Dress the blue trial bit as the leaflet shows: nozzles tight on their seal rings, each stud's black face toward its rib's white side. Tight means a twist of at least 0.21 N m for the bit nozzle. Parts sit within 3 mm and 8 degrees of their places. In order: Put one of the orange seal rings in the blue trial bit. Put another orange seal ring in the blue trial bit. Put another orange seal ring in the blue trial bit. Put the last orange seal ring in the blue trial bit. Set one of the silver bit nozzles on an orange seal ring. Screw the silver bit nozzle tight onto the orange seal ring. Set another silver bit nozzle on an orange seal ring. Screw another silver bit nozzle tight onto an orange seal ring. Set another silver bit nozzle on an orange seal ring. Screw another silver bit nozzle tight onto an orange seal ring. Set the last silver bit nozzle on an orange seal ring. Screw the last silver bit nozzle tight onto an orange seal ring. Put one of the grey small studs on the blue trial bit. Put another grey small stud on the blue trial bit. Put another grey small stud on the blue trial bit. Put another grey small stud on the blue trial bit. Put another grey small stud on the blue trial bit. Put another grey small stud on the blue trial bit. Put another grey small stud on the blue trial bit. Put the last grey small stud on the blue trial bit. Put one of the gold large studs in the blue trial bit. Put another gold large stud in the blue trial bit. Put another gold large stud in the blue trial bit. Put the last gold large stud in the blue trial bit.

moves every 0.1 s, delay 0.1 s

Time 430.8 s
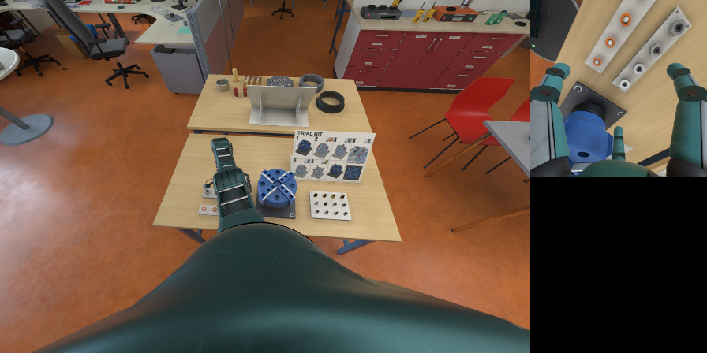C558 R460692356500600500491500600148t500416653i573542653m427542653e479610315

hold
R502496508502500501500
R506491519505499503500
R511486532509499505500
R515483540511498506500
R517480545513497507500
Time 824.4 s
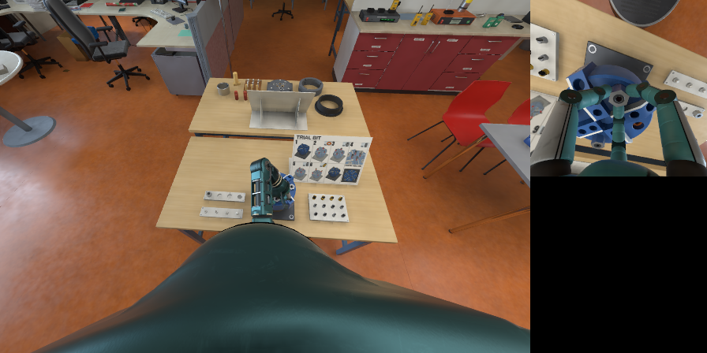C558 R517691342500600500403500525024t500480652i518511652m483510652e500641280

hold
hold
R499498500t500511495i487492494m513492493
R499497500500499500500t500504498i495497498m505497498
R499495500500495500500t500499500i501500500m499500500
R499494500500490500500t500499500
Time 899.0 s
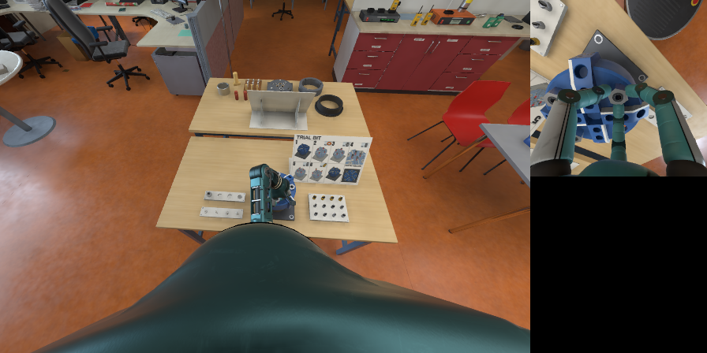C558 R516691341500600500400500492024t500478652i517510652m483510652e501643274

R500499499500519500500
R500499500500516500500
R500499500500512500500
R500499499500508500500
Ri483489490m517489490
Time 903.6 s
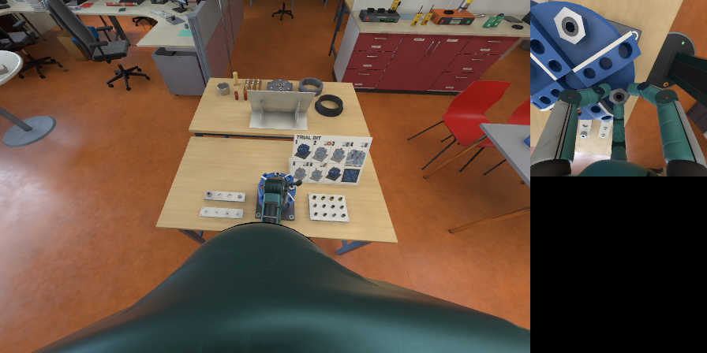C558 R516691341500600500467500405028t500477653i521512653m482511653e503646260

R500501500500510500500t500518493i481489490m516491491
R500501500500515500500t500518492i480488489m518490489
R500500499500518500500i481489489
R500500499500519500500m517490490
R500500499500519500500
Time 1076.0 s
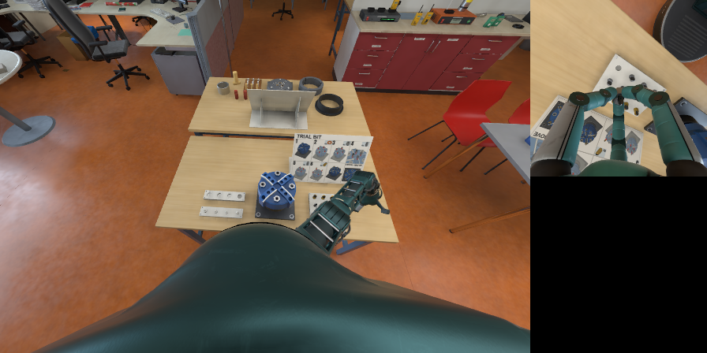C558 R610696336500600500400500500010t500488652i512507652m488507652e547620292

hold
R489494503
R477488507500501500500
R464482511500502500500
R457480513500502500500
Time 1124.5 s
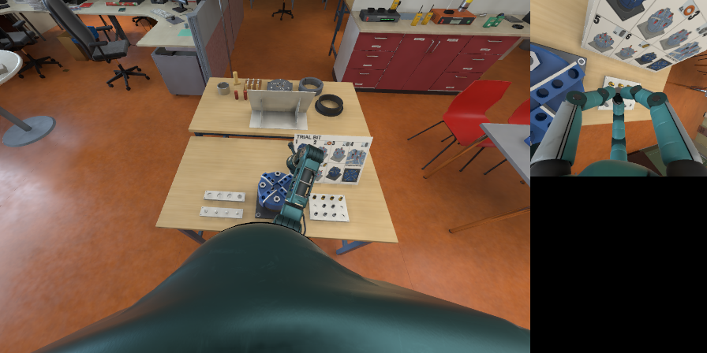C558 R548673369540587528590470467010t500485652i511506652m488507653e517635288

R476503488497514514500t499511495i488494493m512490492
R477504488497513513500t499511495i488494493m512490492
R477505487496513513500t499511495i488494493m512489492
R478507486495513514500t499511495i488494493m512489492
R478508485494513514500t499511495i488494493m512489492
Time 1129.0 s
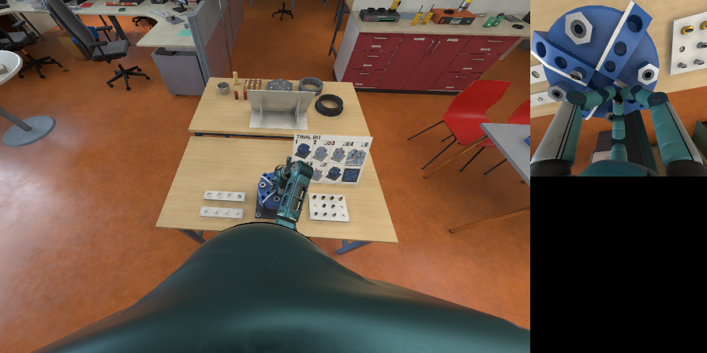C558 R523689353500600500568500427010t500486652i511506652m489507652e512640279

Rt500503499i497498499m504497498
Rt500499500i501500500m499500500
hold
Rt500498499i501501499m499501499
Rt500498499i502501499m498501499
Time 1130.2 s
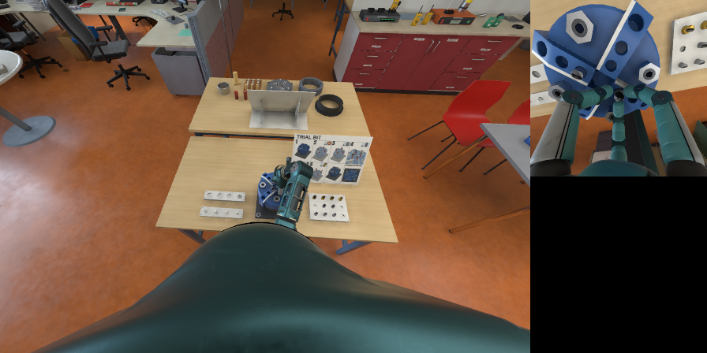C558 R523688353500600500568500427021t500481652i516509652m483510652e513641279

Rt500498500i503502500m498501500
R500498500t500497500m498501500
R500496499
R500494500
R500492500
R500490500
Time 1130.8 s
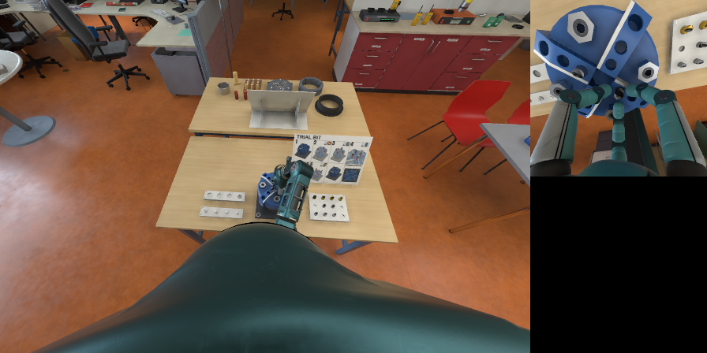C558 R523687353500600500568500427026t500478652i518511652m482511652e512641279

R500490500
R501491500
R501493500
R501495500
R500497501
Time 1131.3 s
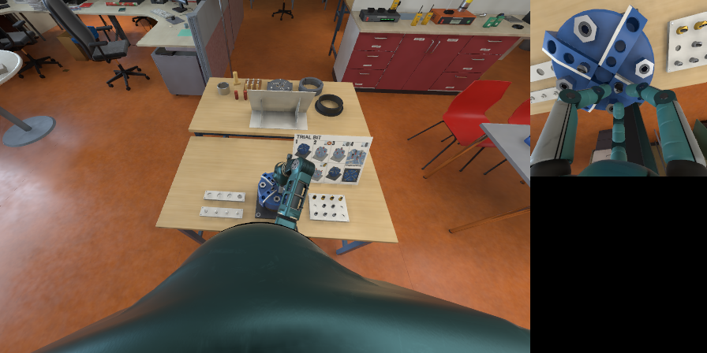C558 R523682353500600500568500427026t500478652i518511652m481511652e513640280

hold
hold
hold
R511494500500501500500
R524490500500503500500
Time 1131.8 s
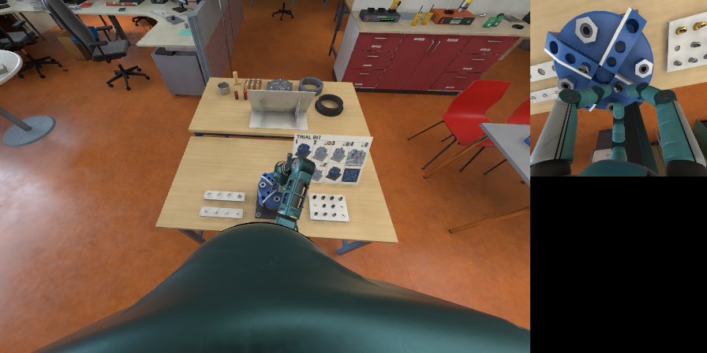C558 R525681353500600500568500427026t500478652i518511652m481511652e514640280

R539490499500505500500
R546496496500506500500
R551498496500507500500
R551499497500508500500
R552498498500508499500
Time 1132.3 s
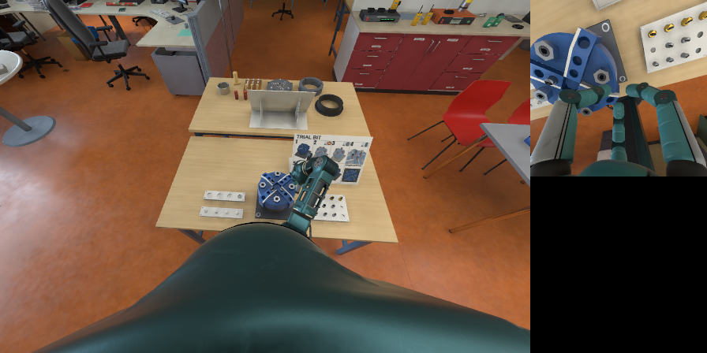C558 R545679352499600500560500420026t500478652i518511652m481511652e521637283

R553497497500507499500
R553497496500507500500
R553497496500507500500
R554498496500507499500
R554499497500507499500
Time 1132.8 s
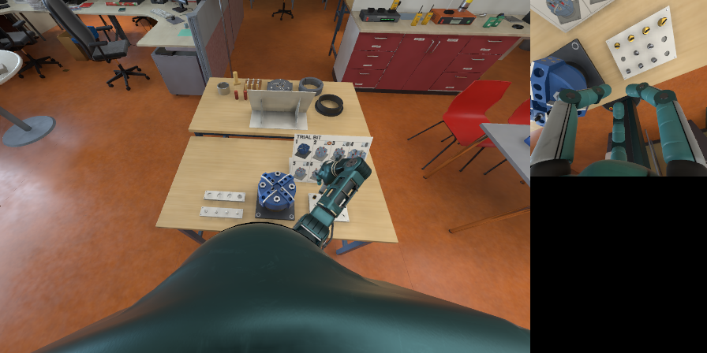C558 R575677350500600500549500413026t500478652i518511652m481511652e538628287

R547499497500507499500
R539498497500506499500
R530498498500504499500
R524497499500503500500
R517497500500502500500
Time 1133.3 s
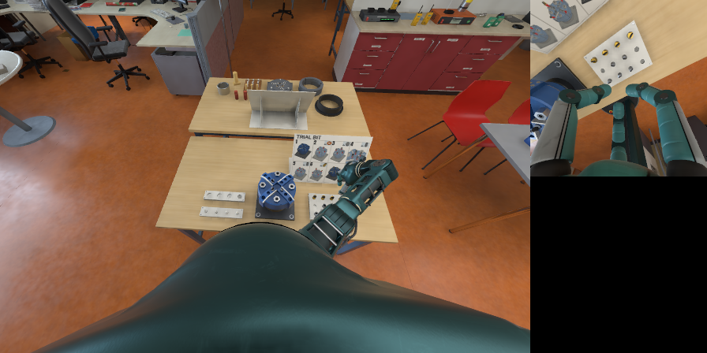C558 R593677348500600500541500409026t500478652i518511652m481511652e549620290

R513498500500502499500
R508499500
R505499500
hold
hold
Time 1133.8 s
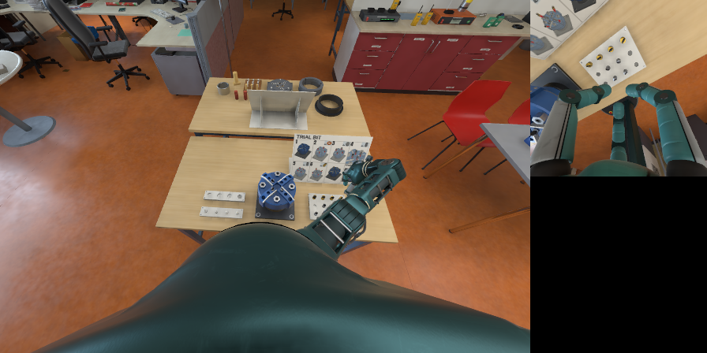C558 R598676348500600500539499408026t500478652i518511652m481511652e554614291

hold
R500501500
R500505500e501505500
R500511500e501511500
R500517500e500518500
R500521501e500521500
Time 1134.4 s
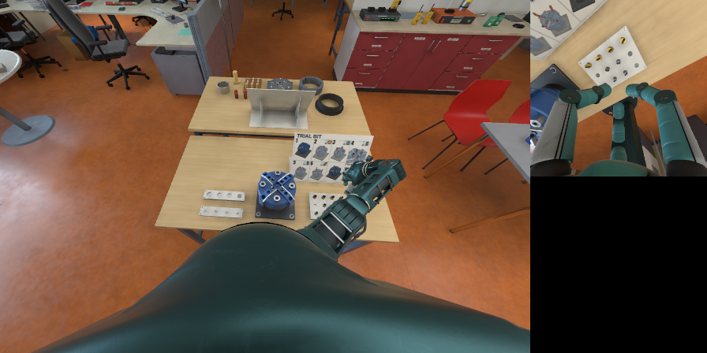C558 R598676348500600500539499408026t500478652i518511652m481511652e554613291

R500526501e501522500
R500528500e501522500
R500525500e500522500
R500522500e500522500
R500521500e500522500
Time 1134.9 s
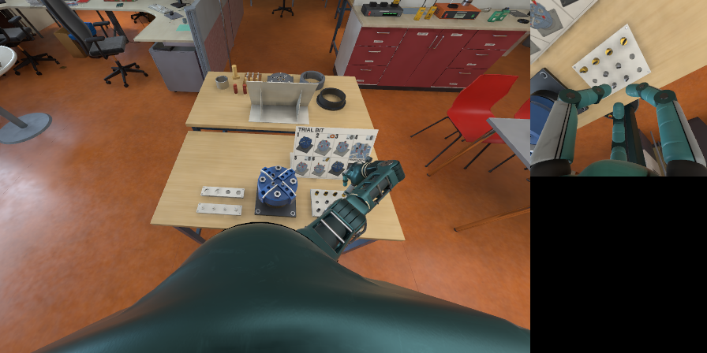C558 R598678348500600500539499408026t500478652i518511652m481511652e554614291

R500522500e500522500
R500523500e500523500
R500523500e500523500
R500521500e500523499
R499521500e500523499
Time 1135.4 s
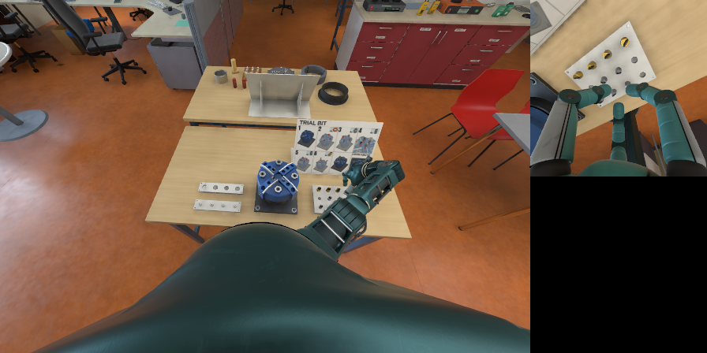C558 R598678348500600500539499408026t500478652i518511652m481511652e554613291

R499521500e500522499
R500521500e500522500
R500523500e501522500
R500522500e500522500
R500522500e500522499
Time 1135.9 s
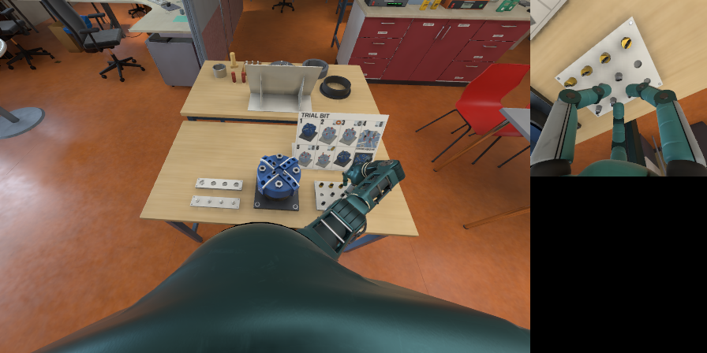C558 R598678348500600500539499408026t500478652i518511652m481511652e554614291

R500521500e500522500
R500519500e500523499
R500514500e500522499
R500508500
hold
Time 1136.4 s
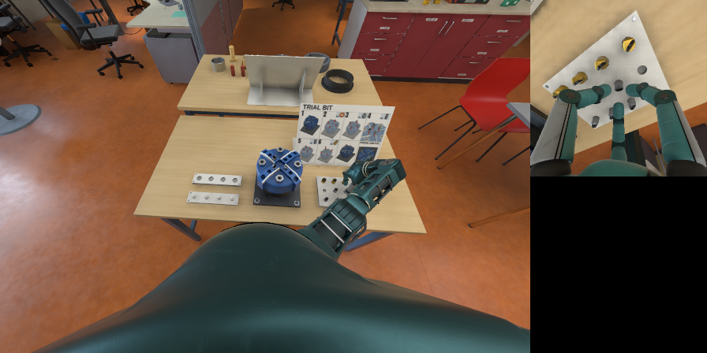C558 R598676348500600499539499408026t500478652i518511652m481511652e554614291

hold
hold
hold
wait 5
R499503500
R499507500
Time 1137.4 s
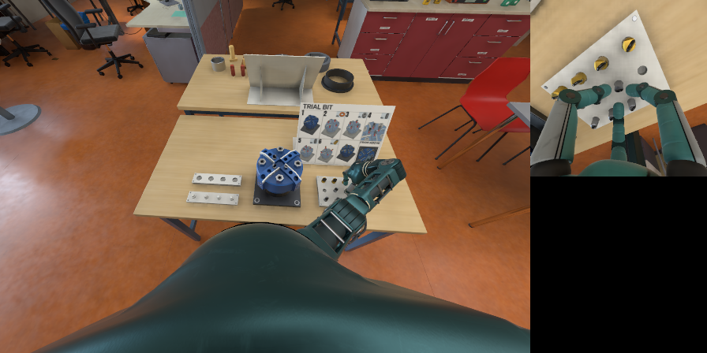C558 R598676349500600500539499408026t500478652i518511652m481511652e554614291

R499511500
R499512501
R500512501
R500510501
R500507500
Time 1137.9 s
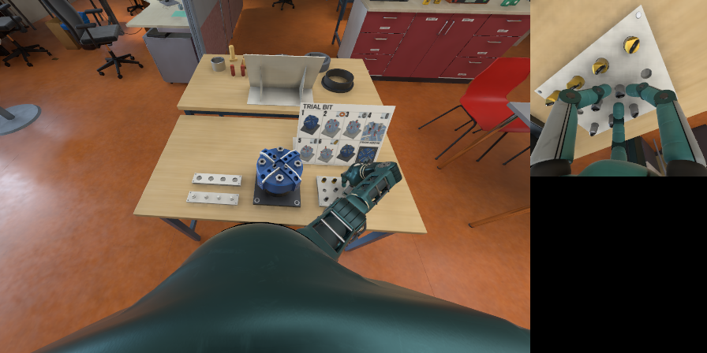C558 R598682349500600499539499408026t500478652i518511652m481511652e554613292

R500505500
R500503500
hold
R499501500
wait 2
Rt500504500i496498500m504498500
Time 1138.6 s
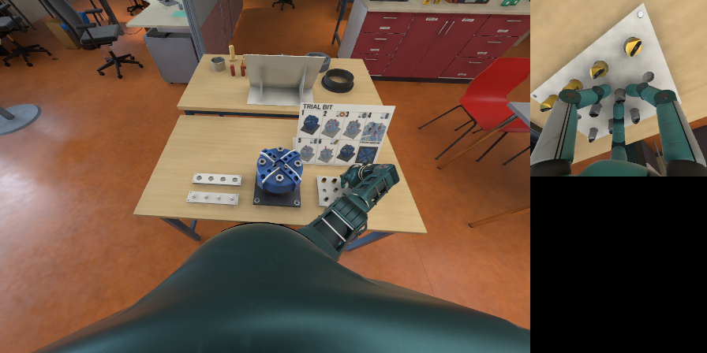C558 R598684349500600500539500408026t500479652i518511652m482511652e554613292

hold
Rt500504500i496498500
R500501500t500504500i496498500m504498500
Rt500504500i498499500m504498500
Rt500504500i501500500m504498500
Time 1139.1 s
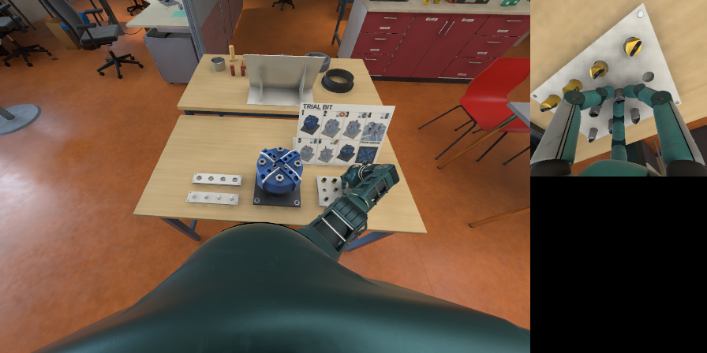C558 R598684349501600500539499408015t500485652i514508653m487508652e554613292

Rt500504500m502499500
Rt500501500i497498499m502499499
Rt500504497i491495496m507496496
Rt500508495i486492492m512493493
Rt500509495i485492492m513493492
Rm513493493
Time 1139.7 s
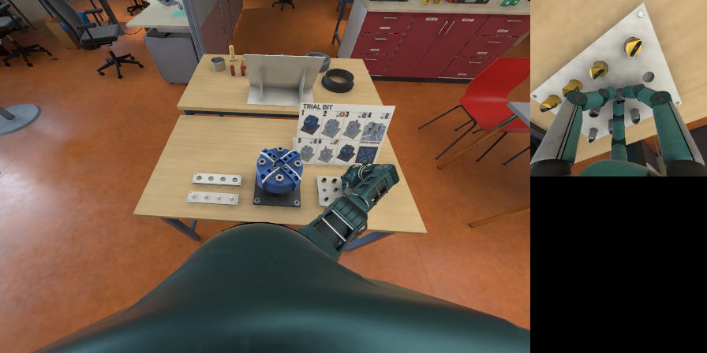C558 R598684349500600500539499408011t500488651i514508652m489507652e554613292

R500499500
R500495500e500496500
R500489500e500490500
R500483500e500483500
R499478500e500480500
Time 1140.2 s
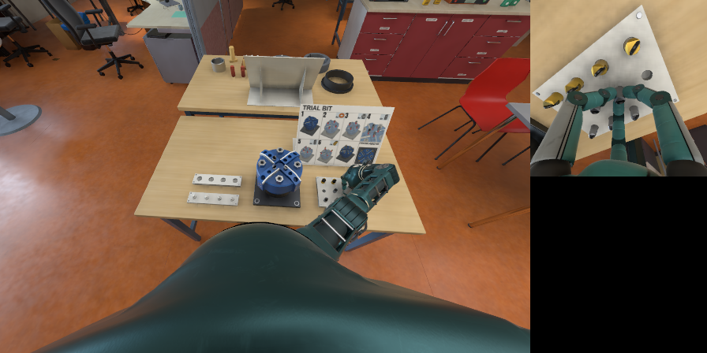C558 R598683349500600499539499408011t500488651i514508652m489506652e554613292

R500473500e500479499
R500472500e499479499
R500473500e500479499
R500476500e500478500
R500479500e501478500
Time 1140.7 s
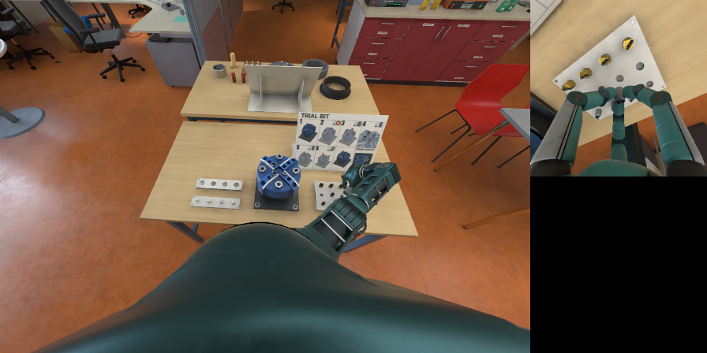C558 R598682349500600500539500408011t500488651i513508652m489506652e554613292

R500479500e501478500
R500479500e500478500
R500478500e500478500
R500478500e500478500
R500477500e500479500
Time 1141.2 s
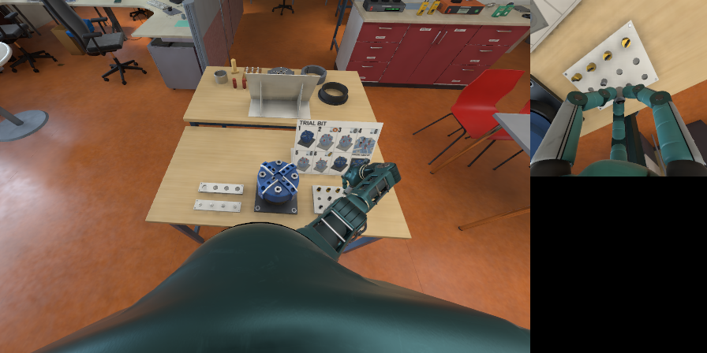C558 R598682349500600500539499408011t500488651i513508652m489506652e554613292

R499479500m513494493e500479500
R499479500m513494493e500478500
R499478500m513494493e500477500
R500477500m513494493e501477500
R500478500m513494493e501478500
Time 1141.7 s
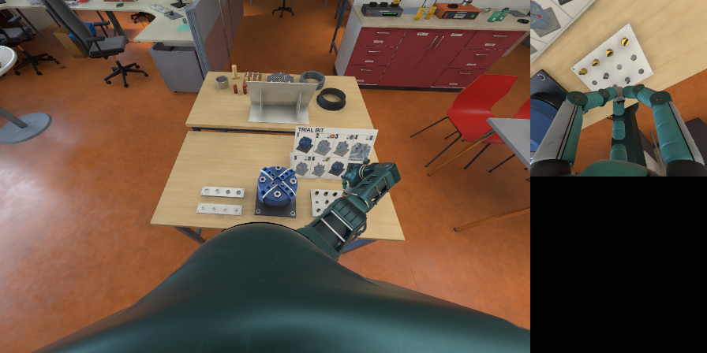C558 R598682349500600500539499408011t500488651i513508652m489506652e554614292

R500479500m513494493e501478500
R500480500m513494493e501477500
R500484500m513494493e502476501
R500489500m513494493
Rm513494493e501493500
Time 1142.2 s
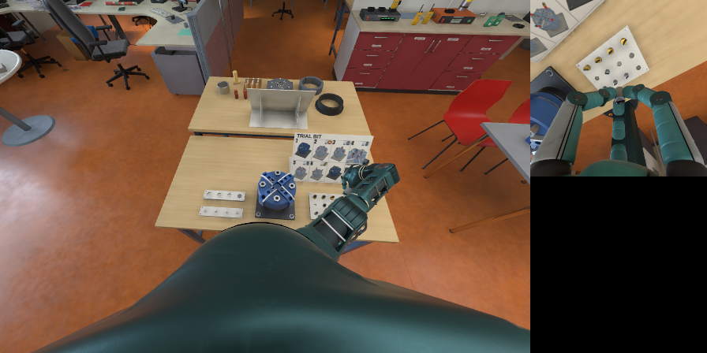C558 R598683349500600500539500408011t500488651i513508652m489506652e554613292

Rm513494493
Rm513494493
Rm513495493
Rm513495493
Rm513495493
R498500502500496498500m513495493
R497501505500491495500m513495493
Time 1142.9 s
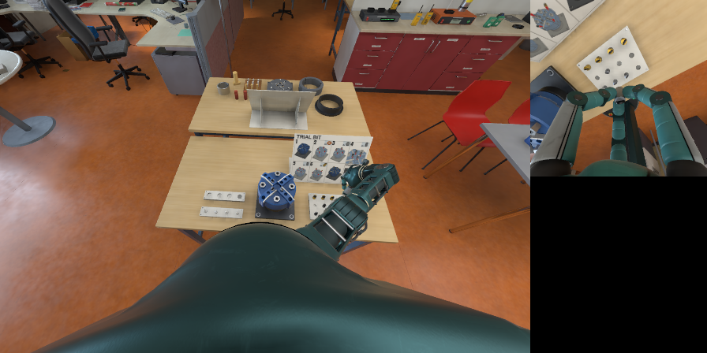C558 R598683349500600500539499408011t500488651i513508652m489506652e554613292

R495502507500487493500m514495493
R495502509500484491500m514495493
R494501510500483491500m514495493
R494501509499483491500m514495493
R495501509499483491500m514495493
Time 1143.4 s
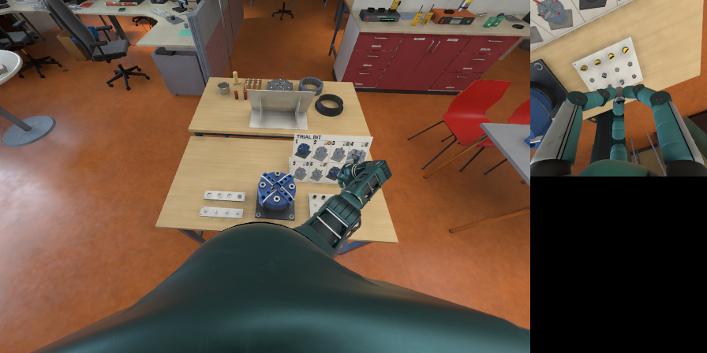C558 R596685353513599501558493419011t500488651i513508652m489506652e551614294

R494501509500482491500m514495493
R494500509500482492500m514495493
R493500509499483492500m514495492
R494500510499483492500m514495492
R493501509500482491500m514495493
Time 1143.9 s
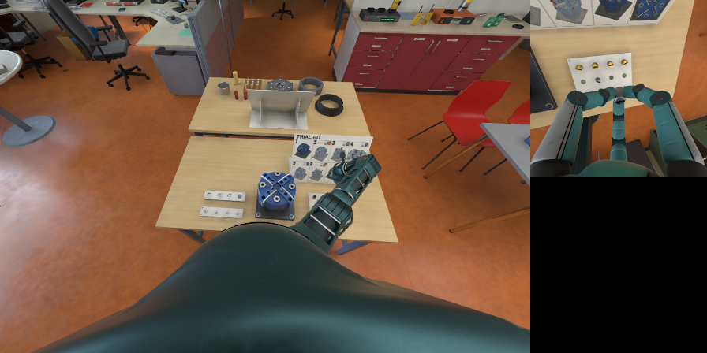C558 R593685358528596507580481443011t500488651i514508652m489506652e546616297

R493501510500482492500m514495493
R493500510500482492500m514495493
R493500509499482492500m514495493
R493501507499482492500m514495492
R492500508499482492500m514495492
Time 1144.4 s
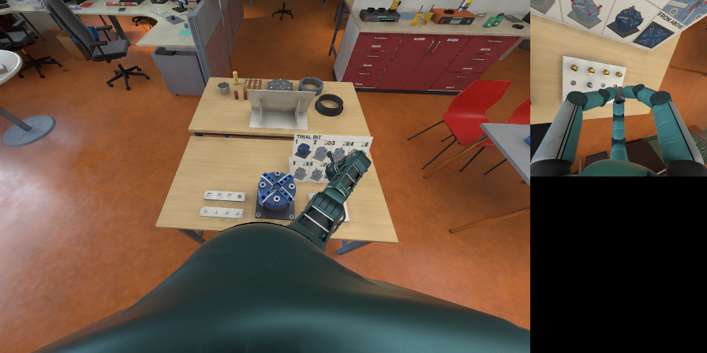C558 R590685363538591517590468471011t500488651i514508652m489506652e542618298

R492498509500483492500m514495492
R491499508500482493500m514496493
R491499508499482493500m514496493
R491499508499482493500m514496493
R492499508499482493500m514496493
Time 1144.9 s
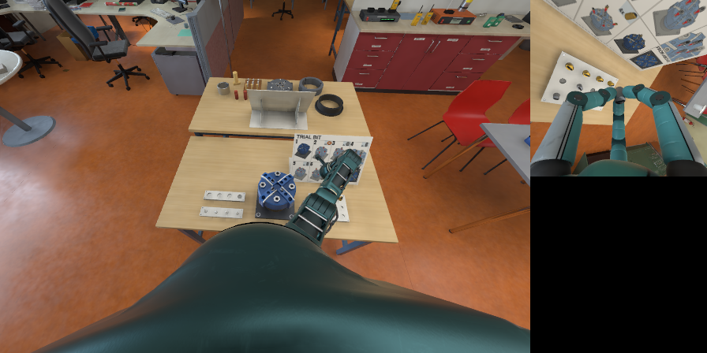C558 R586685368542586529590456500011t500488651i514508652m489506652e538620299

R491500507499482493500m514496493
R491499507499482493500t501508496m514496493
R491498507499482493500t501508496m514496493
R491497507499482493500t501508496m514496493
R491497507499482493500t501508496m514496493
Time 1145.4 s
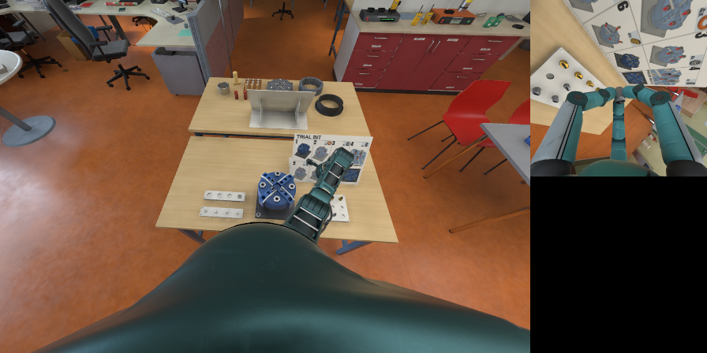C558 R582685371542582540580446526011t500488651i514508652m489506652e535622299

R491497507499482493500t501508496m514496493
R489497507499482493500m514496493
R488497507499482493500m514496493
R488497506498482493500i485492492m514496493
R489497505498482494500m514496493
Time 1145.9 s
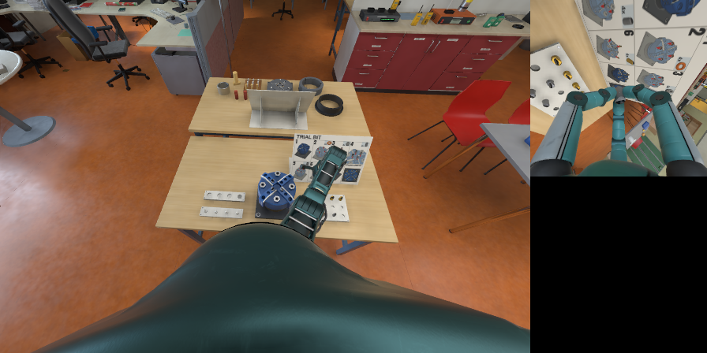C558 R577683376537577552560438550011t500488651i514508652m489506652e532624299

R490497505498482494500m514496493
R490497505498482494500i486492492m514496493
R489496505498481493500m514496493
R488496504498481493500m514496493
R487496503498482493500m514496493
